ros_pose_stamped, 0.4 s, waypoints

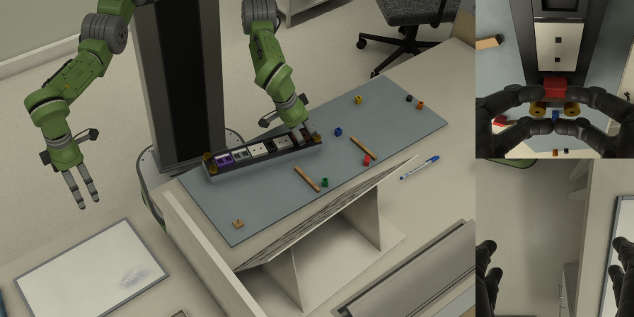R 407 -428 92, 0 0 -100, 97 25 0, 126, tips 18 -74 147, 18 74 147, -18 74 147, -18 -74 147. L 450 181 70, -2 39 -92, -100 1 2, 18, tips 18 17 131, 18 -17 130, -18 -8 126, -18 7 126. Base. Camera 1370 -361 1129, -63 24 -74, 37 93 -2
right_pose: {position: {x: 0.4070, y: -0.4282, z: 0.0920}, orientation: {x: 0.610, y: 0.792, z: 0.001, w: 0.001}}
right_gripper: {position: 0.1261}
right_thumb: {thumb_x: 0.0184, thumb_y: -0.0738, thumb_z: 0.1467}
right_index: {index_x: 0.0184, index_y: 0.0737, index_z: 0.1467}
right_middle: {middle_x: -0.0184, middle_y: 0.0737, middle_z: 0.1467}
right_ring: {ring_x: -0.0184, ring_y: -0.0737, ring_z: 0.1467}
left_pose: {position: {x: 0.4502, y: 0.1812, z: 0.0697}, orientation: {x: -0.689, y: 0.697, z: 0.147, w: 0.134}}
left_gripper: {position: 0.0185}
left_thumb: {thumb_x: 0.0183, thumb_y: 0.0172, thumb_z: 0.1307}
left_index: {index_x: 0.0184, index_y: -0.0173, index_z: 0.1303}
left_middle: {middle_x: -0.0184, middle_y: -0.0077, middle_z: 0.1259}
left_ring: {ring_x: -0.0184, ring_y: 0.0068, ring_z: 0.1258}
base: {forward: 0.0000, left: 0.0000, turn_left: 0.000}

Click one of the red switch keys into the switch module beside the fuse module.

right_pose: {position: {x: 0.4072, y: -0.4275, z: 0.0922}, orientation: {x: 0.610, y: 0.792, z: 0.000, w: 0.003}}
right_index: {index_x: 0.0184, index_y: 0.0736, index_z: 0.1467}
right_middle: {middle_x: -0.0184, middle_y: 0.0736, middle_z: 0.1467}
right_ring: {ring_x: -0.0184, ring_y: -0.0736, ring_z: 0.1467}
left_pose: {position: {x: 0.4494, y: 0.1794, z: 0.0657}, orientation: {x: -0.684, y: 0.688, z: 0.170, w: 0.174}}
left_gripper: {position: 0.0044}
left_thumb: {thumb_x: 0.0184, thumb_y: 0.0103, thumb_z: 0.1267}
left_index: {index_x: 0.0184, index_y: -0.0055, index_z: 0.1246}
left_middle: {middle_x: -0.0184, middle_y: -0.0076, middle_z: 0.1255}
left_ring: {ring_x: -0.0184, ring_y: 0.0068, ring_z: 0.1253}
base: {forward: -0.0001, left: 0.0003, turn_left: 0.001}
